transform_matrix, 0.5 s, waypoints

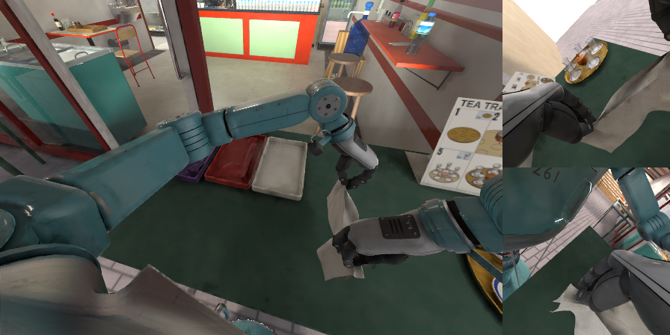R 329 -74 176, 0 0 -100, -22 97 0, 0, tips 16 43 123, 23 53 125, 3 53 124. L 511 -32 176, 0 0 -100, -23 97 0, 0, tips 12 -47 121, 22 -56 125, 4 -58 125. Base. Head 28 46. Camera 143 38 533, 61 33 -72, 47 -88 0
right matrix: -0.975 -0.224 -0.001 0.329 -0.224 0.975 -0.002 -0.074 0.001 -0.001 -1.000 0.176; gripper: 0.000; thumb: 0.016 0.043 0.123; index: 0.023 0.053 0.125; middle: 0.003 0.053 0.124
left matrix: -0.974 -0.226 -0.002 0.511 -0.226 0.974 -0.004 -0.032 0.002 -0.004 -1.000 0.176; gripper: 0.000; thumb: 0.012 -0.047 0.121; index: 0.022 -0.056 0.125; middle: 0.004 -0.058 0.125
base: 0.000 0.000 0.000
head: 0.489 0.804

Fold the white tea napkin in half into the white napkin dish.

right matrix: -0.975 -0.223 -0.002 0.329 -0.223 0.975 -0.002 -0.074 0.002 -0.001 -1.000 0.176; thumb: 0.019 0.069 0.109; index: 0.019 0.034 0.116; middle: 0.005 0.045 0.119
left matrix: -0.974 -0.226 -0.001 0.511 -0.226 0.974 -0.004 -0.032 0.002 -0.004 -1.000 0.176; thumb: 0.019 -0.068 0.110; index: 0.019 -0.037 0.117; middle: 0.004 -0.049 0.121
